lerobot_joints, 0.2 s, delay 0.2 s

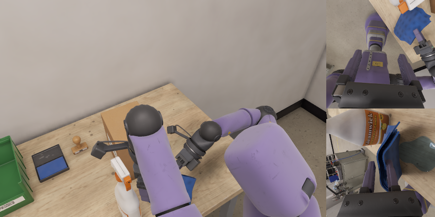R joints -35 82 53 143 -90 52 74, 318 -172 136, 57 51 -64, -19 -68 -71, 20. L joints 144 0 -97 50 -46 115 -123, 328 -14 335, 0 0 -100, 0 -100 0, 68. Torso joints 344. Camera 209 295 844, 19 -72 -67, -97 -23 -3
{"right_j1.pos": -35.5, "right_j2.pos": 81.6, "right_j3.pos": 52.6, "right_j4.pos": 142.7, "right_j5.pos": -90.1, "right_j6.pos": 52.0, "right_j7.pos": 74.2, "right_grip.pos": 29, "left_j1.pos": 144.4, "left_j2.pos": 0.4, "left_j3.pos": -96.9, "left_j4.pos": 50.3, "left_j5.pos": -46.1, "left_j6.pos": 115.2, "left_j7.pos": -123.1, "left_grip.pos": 100, "t1.pos": 344.1}

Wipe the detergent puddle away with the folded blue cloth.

{"right_j1.pos": -41.9, "right_j2.pos": 69.0, "right_j3.pos": 51.2, "right_j4.pos": 139.0, "right_j5.pos": -88.8, "right_j6.pos": 52.5, "right_j7.pos": 55.7, "right_grip.pos": 0, "left_j1.pos": 144.3, "left_j2.pos": 0.5, "left_j3.pos": -97.0, "left_j4.pos": 50.3, "left_j5.pos": -46.2, "left_j6.pos": 115.1, "left_j7.pos": -123.1, "left_grip.pos": 100, "t1.pos": 344.4}
